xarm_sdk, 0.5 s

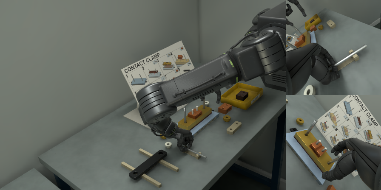R 411 -55 120, 9 -2 -100, 97 24 8, 55, tips 13 6 105, 20 73 106, 6 73 105, -9 34 56, -18 33 50. L 371 175 13, -17 0 -98, 1 100 0, 0, tips 14 -30 91, 15 -46 92, 5 -36 62, -8 -34 56, -18 -33 50. Base. Camera -260 971 832, 64 -60 -48, -72 -68 -11
right.set_servo_cartesian([411.0, -55.0, 120.0, 175.3, 2.6, 103.5])
right.set_gripper_position(580)
right.move_thumb(12.5, 5.5, 104.7)
right.move_index(20.1, 72.9, 105.7)
right.move_middle(5.6, 73.3, 105.4)
right.move_ring(-8.5, 34.0, 55.6)
right.move_little(-17.9, 33.2, 49.7)
left.set_servo_cartesian([370.7, 174.7, 13.2, -179.8, -10.0, 179.4])
left.set_gripper_position(0)
left.move_thumb(14.2, -29.9, 90.9)
left.move_index(15.5, -46.2, 92.2)
left.move_middle(5.5, -36.3, 62.4)
left.move_ring(-8.4, -33.9, 55.5)
left.move_little(-17.9, -32.8, 50.1)
base.move(0.0, 0.0, 0.0)

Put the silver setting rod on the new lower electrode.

right.set_servo_cartesian([403.8, -165.2, 65.6, 177.9, 0.4, 89.7])
right.set_gripper_position(585)
right.move_thumb(12.6, 5.4, 105.1)
right.move_index(20.1, 72.6, 105.6)
right.move_little(-18.3, 33.2, 49.0)
left.set_servo_cartesian([365.2, 153.7, 58.9, -179.8, -10.0, 179.4])
left.move_thumb(18.4, -53.1, 73.4)
left.move_index(21.7, -23.6, 73.2)
left.move_middle(5.5, -36.4, 57.1)
left.move_ring(-8.3, -33.9, 51.3)
left.move_little(-16.9, -33.8, 46.5)
